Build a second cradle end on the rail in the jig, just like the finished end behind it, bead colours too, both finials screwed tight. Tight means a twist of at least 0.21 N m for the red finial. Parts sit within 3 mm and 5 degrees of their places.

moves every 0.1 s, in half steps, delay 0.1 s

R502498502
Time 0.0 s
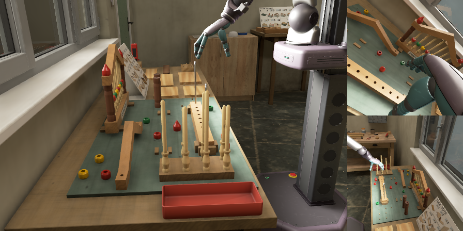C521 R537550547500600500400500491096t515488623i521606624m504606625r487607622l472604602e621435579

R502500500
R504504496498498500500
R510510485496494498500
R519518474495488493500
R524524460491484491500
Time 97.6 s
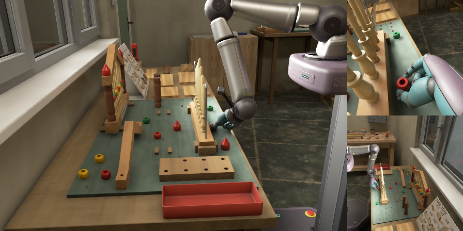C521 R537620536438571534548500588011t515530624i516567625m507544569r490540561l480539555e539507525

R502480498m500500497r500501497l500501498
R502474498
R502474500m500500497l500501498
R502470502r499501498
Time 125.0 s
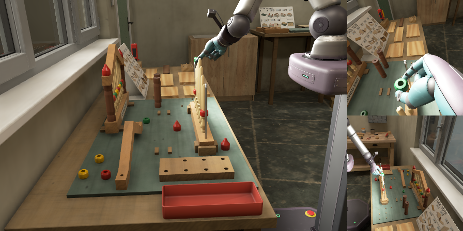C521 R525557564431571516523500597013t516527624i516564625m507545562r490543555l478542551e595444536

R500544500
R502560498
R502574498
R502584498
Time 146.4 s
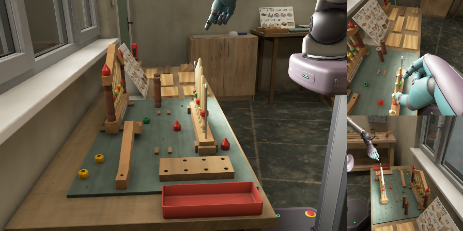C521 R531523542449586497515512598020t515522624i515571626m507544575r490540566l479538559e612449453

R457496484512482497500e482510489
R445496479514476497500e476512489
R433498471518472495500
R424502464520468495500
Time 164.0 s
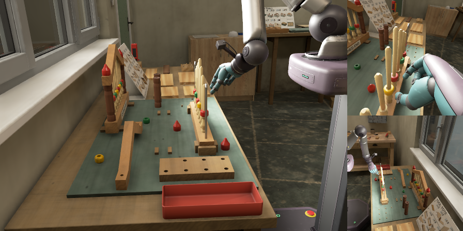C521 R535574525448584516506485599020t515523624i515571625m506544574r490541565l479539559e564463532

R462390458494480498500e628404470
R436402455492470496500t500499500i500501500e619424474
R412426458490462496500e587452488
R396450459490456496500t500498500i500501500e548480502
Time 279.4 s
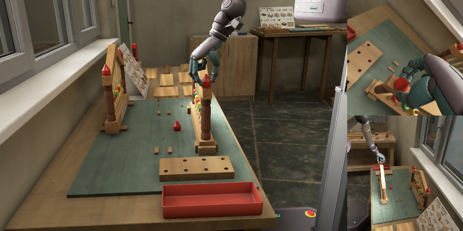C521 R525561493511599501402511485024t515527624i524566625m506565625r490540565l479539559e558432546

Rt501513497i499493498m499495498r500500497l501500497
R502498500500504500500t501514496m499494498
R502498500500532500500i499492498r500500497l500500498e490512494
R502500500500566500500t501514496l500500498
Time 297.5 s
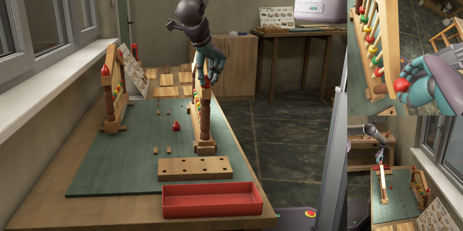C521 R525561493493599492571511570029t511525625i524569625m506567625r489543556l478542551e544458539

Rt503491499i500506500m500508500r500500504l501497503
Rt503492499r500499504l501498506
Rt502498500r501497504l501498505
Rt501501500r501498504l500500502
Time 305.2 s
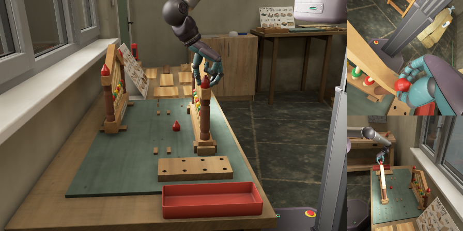C521 R524562492490600500600510501022t514528624i524564625m505565625r491540558l479539553e548463548

R502498500498560500500
R502498500498540500500r500502499l500501499
hold
hold
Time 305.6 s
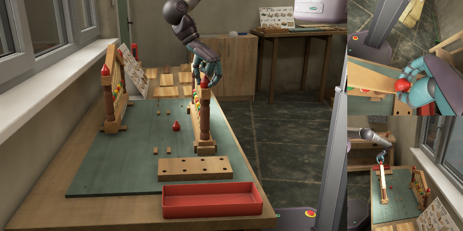C521 R524562492491600503594509466022t513528624i524564625m505565625r490541557l478540552e552463553

hold
Rt504525492i498488496m500487495l500501500
Rt501509498i499496499m500496499l500501500
Rt500499500i500501500m500501500l500499500
Rt500497500i500503500m500503500l500499500
Rt500496500i500505500m500505500
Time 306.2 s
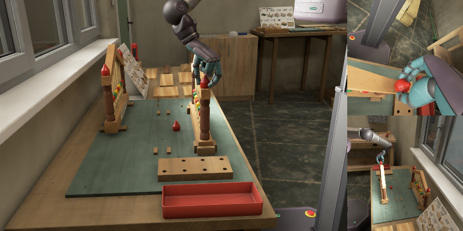C521 R524562492491600503593509464024t513526625i524564625m505566626r490542556l478542551e552463554

Rt502490500i500513500m500512500r500499502l501499504
Ri500510500m501509500r500498506l501499503
Rt502495500r500500505l501499506
Rt501500500r500499503
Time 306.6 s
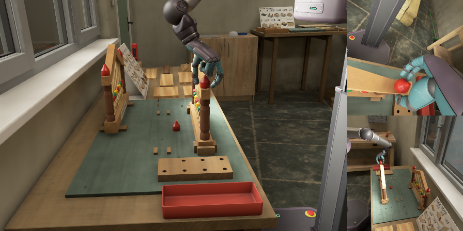C521 R524562492491600503593510464044t514517625i524575625m506576626r490541559l478540554e552463554

Rr500500502l500500504
Rr500500502
Rr500500502
R502500500500496500500r500500502l501500501
R504500500500470500500r500500502
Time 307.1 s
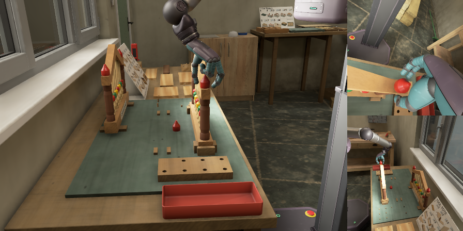C521 R524562492491600503593510464045t515517625i524577625m506577626r490541564l478539559e552463554

R504500500500436502500r500500502e476504465
R504500500500402502500
R502500500500380502500
R502498502502368500500
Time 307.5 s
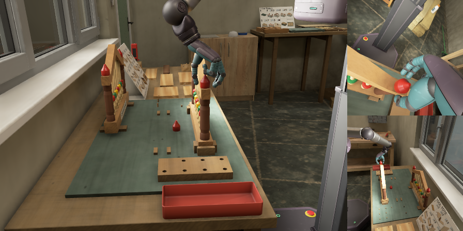C521 R524562493490599501598510486045t515517625i524577625m506577626r490541566l479539560e549463549

R502498502502364500500
R500498502502364500500e480474453
R500498502500364500500
R500496502500364500500
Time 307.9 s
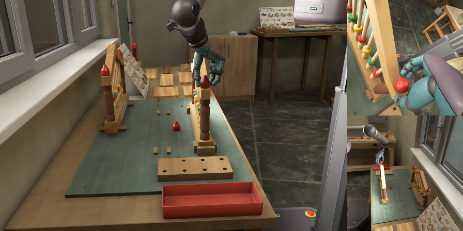C521 R524562492493599492574511567045t515517625i524577625m506577626r490541566l479539560e544459539

R498496502500364502500i500499500
R494498504500364504500e508454494
R488498503500366504500
R482500501500376504500i506497500
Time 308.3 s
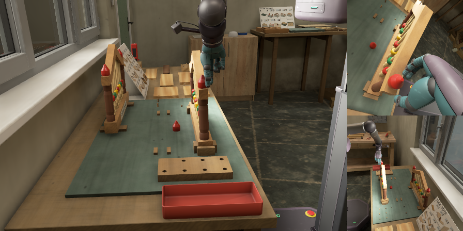C521 R526562492502599489502511599045t515517625i518578625m506577626r490541566l479539560e544452536

R482502499500394502500e517464513
R498502500500430502500i501500500e515478519
Ri500501500
R506498502
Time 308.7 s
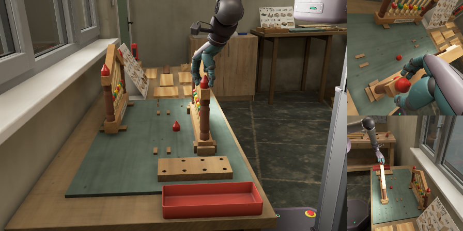C521 R523562492507599492442511581043t515517625i524575625m506575625r490541566l479539560e547446538

hold
hold
hold
hold
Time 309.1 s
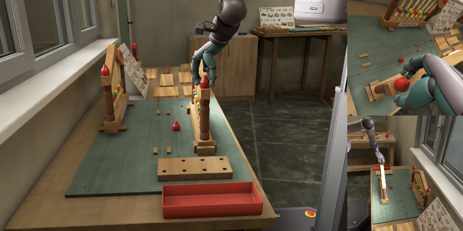C521 R524562492506599492438510578044t515517625i524576625m506576625r490541566l479539560e547445539

R500498500
Rt500506500i500495500m500495500
R500496502
Rt500506500i500495500m500495500
Rt500505500i500495500m500495500
Rt500505500i500496500m500495500
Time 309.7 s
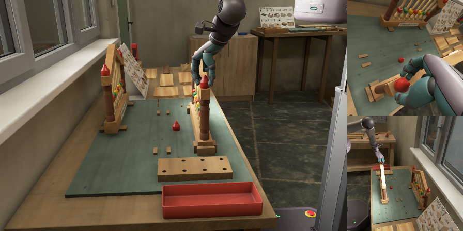C521 R524561492506599492438510578034t515523625i524571625m506571625r490541566l479539560e548445539

R502500500t500505500i500495500m500494500
R502500500500502500500t500500499i500495500m500494499
Ri500495500m500494500
Rt500508498i499498499m500497499
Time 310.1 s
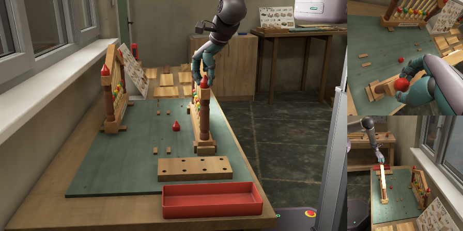C521 R524561492506599492438510578026t515525625i524566625m506566626r490541566l479539560e547445539

Rt502522495i498494498m499493497r500500498l500500498
R502498498498502500500t503533489i498489496m499488494r500500497
R502500502500518500500t504534487i498486495m499485493l500500497
R502500504500538500500t504533487i498485495m500484493r500500497
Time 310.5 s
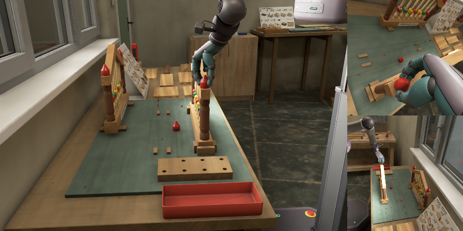C521 R524561492506599492439510579023t515527624i523565625m506565625r490541564l479540558e547445538

R502500502500556500500r500500497l501500498
R504500502500566500500r500500497l501501498
R504498502500570500500t507533487r500500497l500501498
R506498502500570498500e490528498
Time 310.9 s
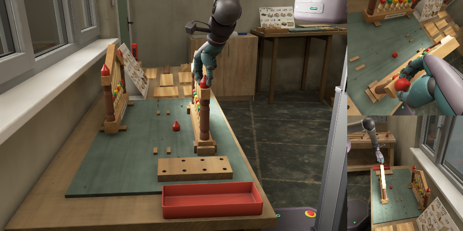C521 R523562492503599490463510592022t512528624i524563625m507565625r490541561l479540555e546448536

R506498502500566498500t510533487i498488496m498483492r500501497l500500498
R506498502498558498500
R504498502500540500500t512533487m498482492l500501498
R504498502r499501498l500501498
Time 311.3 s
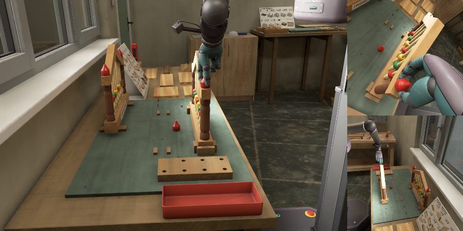C521 R524562492500599490501510599021t510528624i524562624m507566625r490541558l479540553e544452536

Rt513534486
hold
R502498502498502500500t514534486r500501499
Rt511526491i498492497m499486494r500501500
R502498502t504509498i499497499m500495498
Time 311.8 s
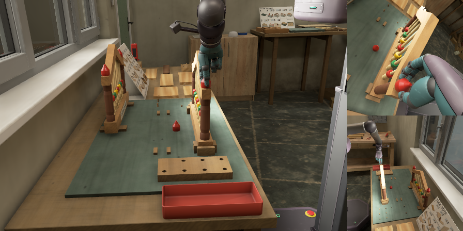C521 R524562493499600490509510599021t510528624i524562624m506566625r490542556l478541551e544453535

Rt500499500i500501500m500501500r500499500
Rt500497500i500503500m500503500
Rt500496500i500505500m500505500
Rt503488500i500515501m500513500r500499504l500500503
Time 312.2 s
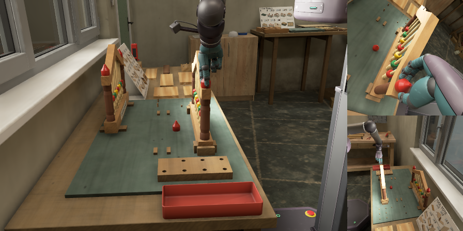C521 R524562493499599490510510599026t509525624i524564625m506568625r490542556l478541551e544453536

Rt504489500i500516500m500509500l500499503
Rt504494500i499509500m500505500r500499507l501498506
Rt503500500i499502500
Rr500500504l500500503
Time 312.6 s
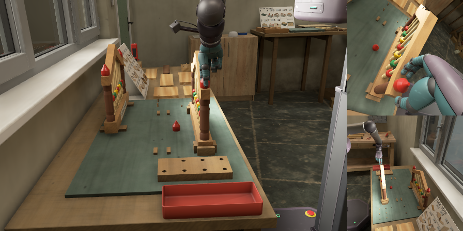C521 R524561493499599489510511599048t513515624i524577625m506578625r490541560l478541554e544453536

Rr500500502l500500502
Rr500500502l500500502
Ri500501501
Rr500500501
R502496500
R504482500
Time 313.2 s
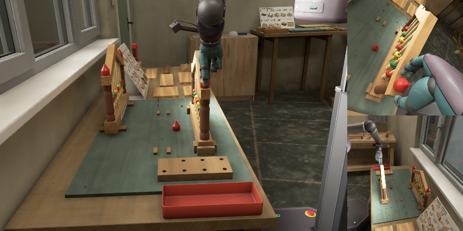C521 R524561493499599490510510599046t515516624i523577625m506578625r490540565l479539559e544452536

R504462500
R502440502
R498434504i500499499e519460515
R481454513500498494500
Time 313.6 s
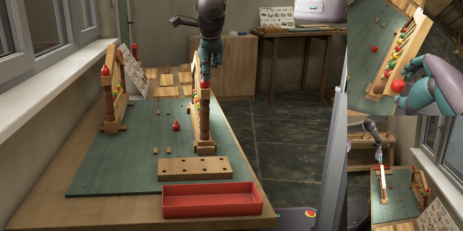C521 R524556493499599490510510599047t515516624i524578626m506578625r490540566l479539559e545449537

R459484528502494490500
R432518545505492486500
R415540560507490484500i500501500
R412558574507490482500
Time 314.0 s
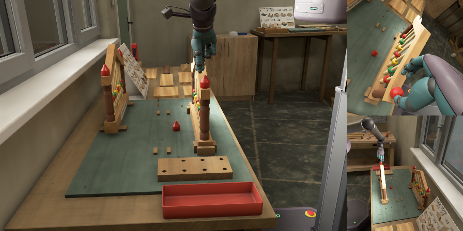C521 R518552496504599491508509599046t515516624i523577625m506578625r490540566l479539559e547447538

R420570584507490482500
R438582591507492484500
R452590592507492486500t500499500m500501500
R466598591507492488500
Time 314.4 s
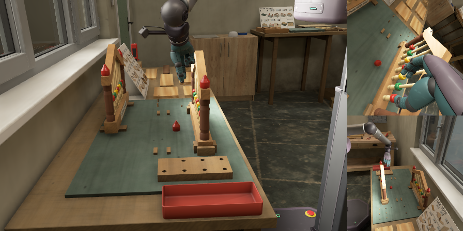C521 R504563510515599495503505600047t515516624i523578625m506578625r490540566l479539559e544457538

R474604587504492490500e494588504
R484608583504494492500
R490610580504496494500
R497610574
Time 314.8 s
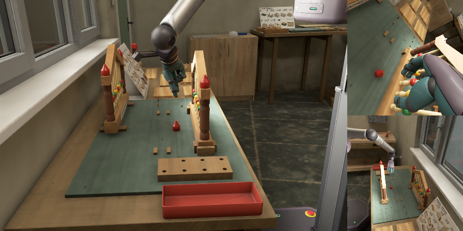C521 R499578524522597498500502600048t515515624i523578625m507579625r490540566l479539559e543471538

R501608566
R504596550
R504578534
R503548518
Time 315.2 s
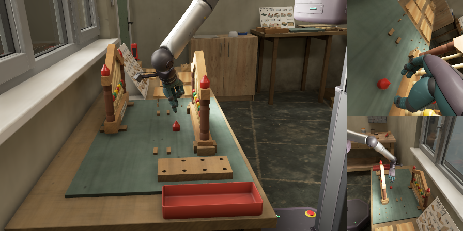C521 R498597536525597500498500600048t515515624i523578625m507579625r490540566l479539559e544485538

hold
hold
hold
hold
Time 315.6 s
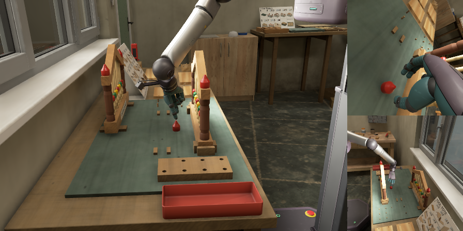C521 R498606540524597500498500600048t515515624i523578625m507579625r490540566l479539559e544490537

hold
R504522498
R506542498500498500500
R506560498
R504558498
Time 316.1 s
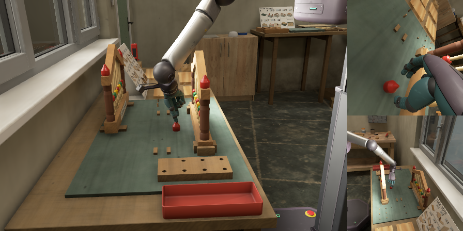C521 R498609539524597500498500600048t515515624i523578625m507579625r490540566l479539559e545493536

R502552498
R504540496t500505500i500496500m500495500
R504524498
Rt500505500i500496500m500495500
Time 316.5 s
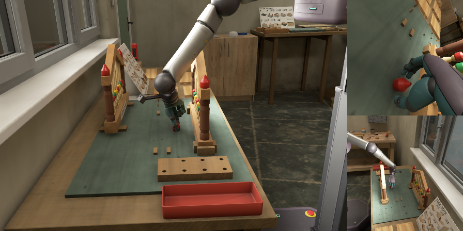C521 R499619539524597500498500600044t515517624i523576625m506576625r490540566l479539559e546501531

Rt500504500i500496500m500495500
Rt500504500i500496500m500495500
Rt500504500i500496500m500495500
Rt500504500i500496500m500495500
